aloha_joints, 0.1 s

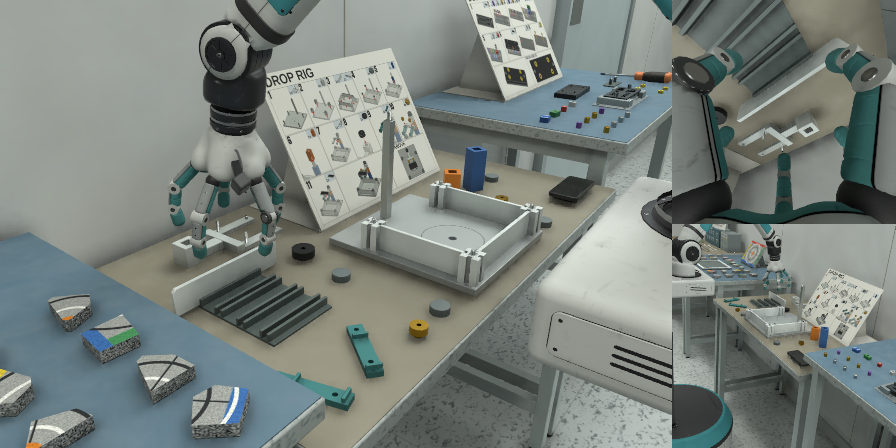R joints -14 32 101 -4 37 18, 631 132 114, 17 -1 -99, 98 -1 17, 126, tips 0 -72 147, 69 -22 147, 41 57 147, -41 57 147, -67 -22 147. Torso joints 626. Base. Camera 36 642 471, 56 -71 -42, -79 -62 0
[-0.246, 0.560, 1.763, -0.077, 0.651, 0.319, 0.80, 0.000, -0.072, 0.147, 0.069, -0.022, 0.147, 0.041, 0.057, 0.147, -0.041, 0.057, 0.147, -0.067, -0.022, 0.147, 0.626, 0.000, 0.000, 0.000]

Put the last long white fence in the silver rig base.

[-0.245, 0.577, 1.763, -0.079, 0.634, 0.319, 0.69, 0.000, -0.066, 0.147, 0.058, -0.018, 0.147, 0.034, 0.048, 0.147, -0.034, 0.048, 0.147, -0.056, -0.019, 0.147, 0.626, 0.000, 0.000, 0.000]
